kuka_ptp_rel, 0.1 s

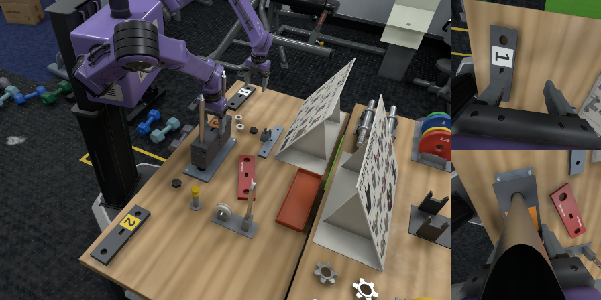R joints 136 26 42 127 -54 -61 17, 392 -115 876, 8 -3 -100, 97 -24 8, 58. L joints 126 46 32 106 -53 -66 -47, 488 271 827, 1 0 -100, 95 -30 1, 72. Torso joints 689. Base. Camera 589 -991 1631, -12 71 -69, 98 21 5

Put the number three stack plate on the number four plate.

R: PTP_REL {A1 -0.19, A2 -0.05, A3 -0.08, A4 0.03, A5 -0.37, A6 0.22, A7 -0.06}
R: GRIP(47.9)
